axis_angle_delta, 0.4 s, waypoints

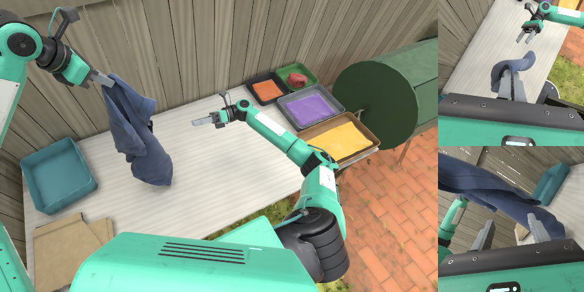R 641 -212 319, 12 99 -1, 65 -8 -75, 60. L 628 18 636, 17 -51 -84, -95 -32 0, 3. Base. Camera 85 -33 1067, 47 -25 -85, -43 -90 2

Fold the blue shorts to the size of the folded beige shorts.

right position: 0.1 -0.6 3.0; rotation: 0.12 0.99 0.07 15.5
left position: 0.7 0.4 0.0; rotation: -0.02 -0.10 0.99 3.7; gripper: 0.0
base: 0.0 0.0 0.0
